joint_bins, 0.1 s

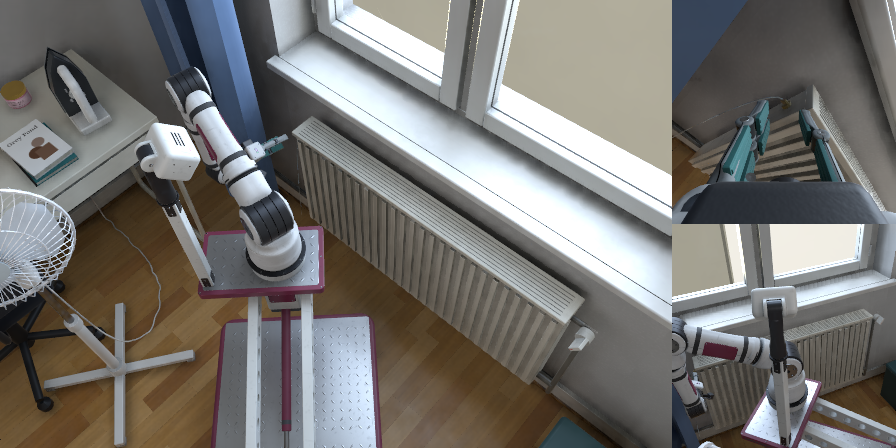R joints -33 58 -2 127 -104 74 130, 832 16 661, 67 -69 -27, -26 -55 79, 39. Torso joints 205. Camera -540 -238 2184, 56 4 -83, -2 -100 -6

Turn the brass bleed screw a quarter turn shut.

125 139 124 121 131 136 121 78 128
